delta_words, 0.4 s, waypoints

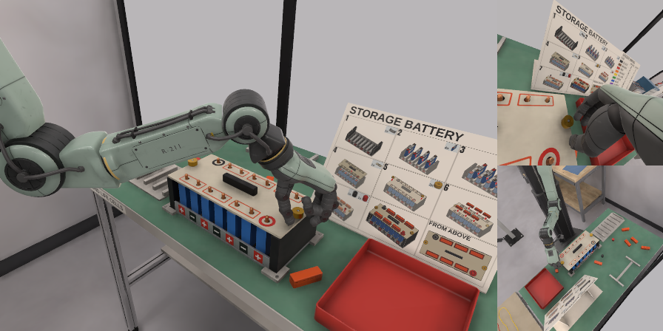R 115 426 545, 0 100 0, 98 0 19, 29, tips 19 32 149, 31 80 150, 8 80 150, -13 48 79. Base. Camera 1414, 1 49 87, 100 -2 0

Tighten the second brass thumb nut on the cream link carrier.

R left 7 down 2 away 26 tipaway 0t500501500i500500500m500500500r500500499 B500500500
